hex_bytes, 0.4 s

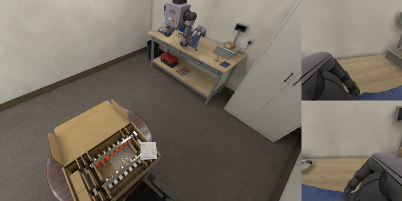R 803 910 2185, -23 78 58, 89 -6 44, 0, tips 13 39 125, 21 53 126, 5 45 64, -12 43 57, -28 40 51. L 641 909 2430, 44 78 -45, -76 6 -65, 0, tips 12 -39 125, 21 -51 126, 5 -44 64, -12 -43 57, -28 -40 51. Base. Camera 1338, 1 75 66, 100 -1 0

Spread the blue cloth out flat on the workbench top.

6EA5F190C800800800FFF8008008008008008008008008008008008008008008006D4A0E8FD8087FD800FFF800800800800800800800800800800800800800800800800800800
